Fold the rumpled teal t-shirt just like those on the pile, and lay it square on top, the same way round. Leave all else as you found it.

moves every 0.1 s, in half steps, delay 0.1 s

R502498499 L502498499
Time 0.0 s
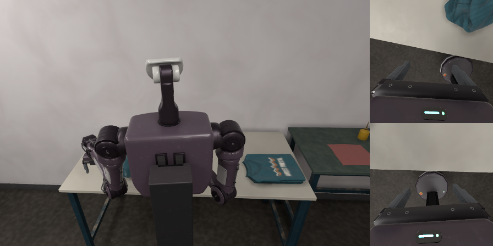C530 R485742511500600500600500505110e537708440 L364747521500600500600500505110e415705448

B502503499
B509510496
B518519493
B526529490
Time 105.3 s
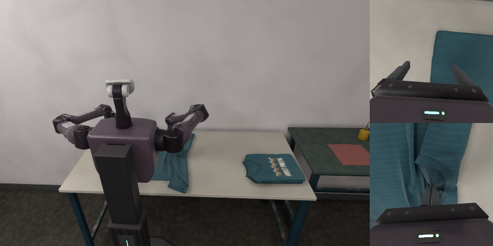C530 R476777602503600499600497493002e516669554 L368754630503593537600500491110e316680550

R518480495
R527468494
R533464493499500503500
R536464495
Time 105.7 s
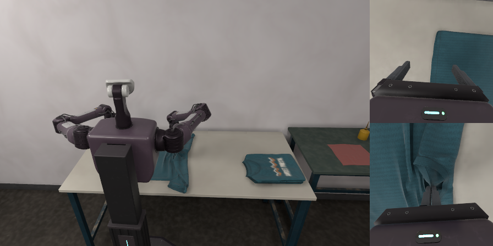C530 R481771601502600500600498493002e521665551 L368754630503593537600500491110e316680550

R538468494
R542470497501500502500
R544474496
R547482494499500503500e523486480
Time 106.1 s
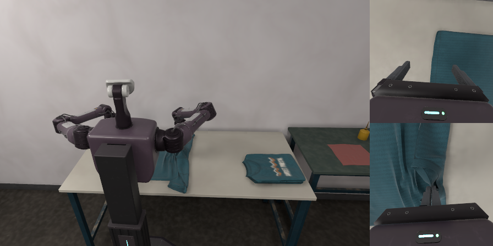C530 R488765601501600500600499493002e526663547 L368754630503593537600500491110e316680550

R552490494499500503500
R553496495500500504500
R553500495501500506500
R553504495501500506500
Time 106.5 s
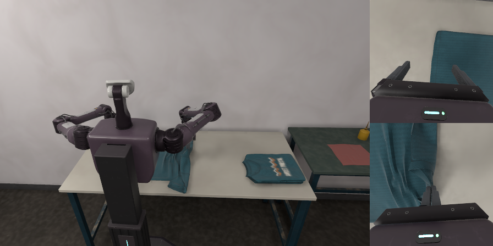C530 R499764600498600500600502493002e532661542 L368754630503593537600500491110e316681550

R552504494501500506500
R549504493500500507500
R547506494500500507500
R548508496502500508500
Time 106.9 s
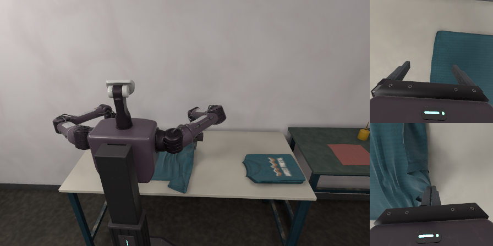C530 R511765599493600500600507493002e538662536 L368754630503593537600500491110e316681550

R548510496502500508500
R545514495500500509500
R544520496500500512500
R544524496501500511500
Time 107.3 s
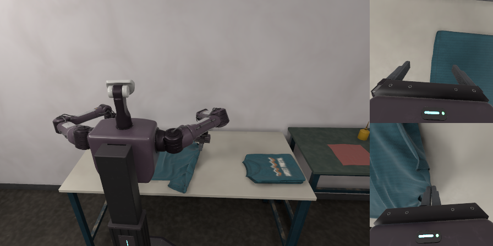C530 R521768598486599500599514493002e541665532 L368754629503593537600500491110e316681550

R544528496501500511500
R541530495501500511500
R537532493501500511500
R527526494502500508500
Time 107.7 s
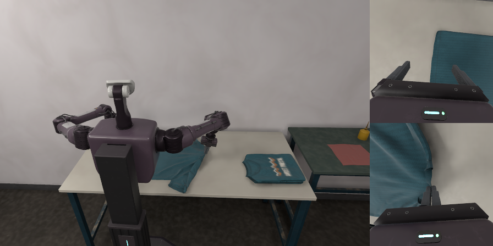C530 R531775598478598501597522494002e543669530 L368754630503593537600500491110e316681550

R519518496501500506500
hold
R501500497
hold
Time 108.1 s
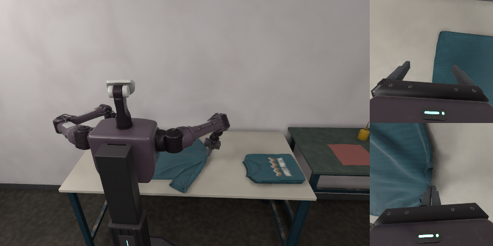C530 R534778597474597501596526494002e543672530 L369754630503593537600500491110e316681550

hold
hold
hold
R496498498
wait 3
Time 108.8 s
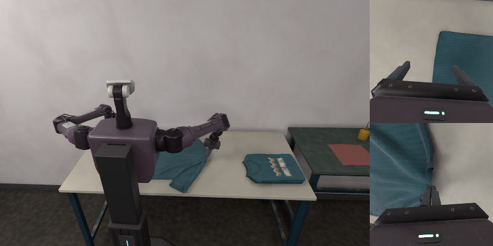C530 R534778597474597501596526494002e543672530 L368754630503593537600500491110e316681550

R499498498
R499502498500500504500
R502510496501502513500
R506518494502502520500
R508522493501500522500
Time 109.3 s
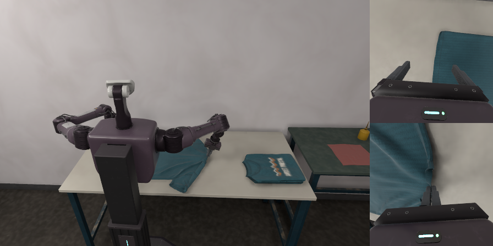C530 R534780597468595502594532493002e542673531 L368754630503593537600500491110e316681550

R506518494502500520500
R503508494
R500500496
hold
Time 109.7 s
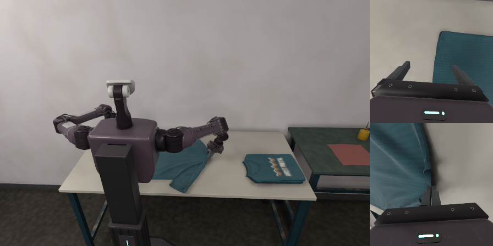C530 R535784597458591503590542493002e541678531 L369754630503593537600500491110e316681550

hold
R499498498500500500523
hold
hold
hold
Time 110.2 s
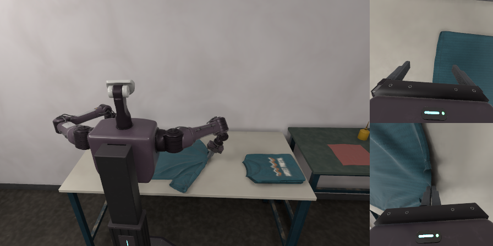C530 R535784597458591503590542493002e541678532 L368754630503593537600500491110e316681550

hold
hold
hold
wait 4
R511498496
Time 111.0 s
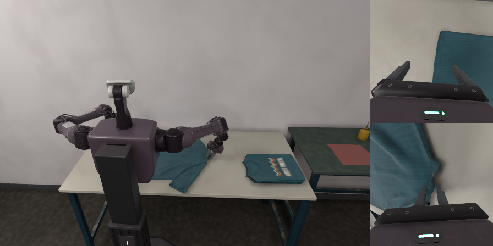C530 R535784597458591503590542493025e541678532 L369754630503593537600500491110e316681550

R527498494
R538492494
R541480495501500495500
R527462494504502486500
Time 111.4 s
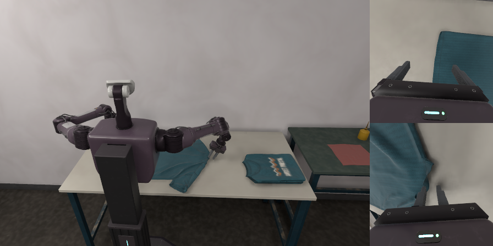C530 R541783596458591503590542493025e541679532 L369754630503593537600500491110e316681550

R506446490505502481500
R494434490505502481500
R490434490504500484500
R487438489503500485500
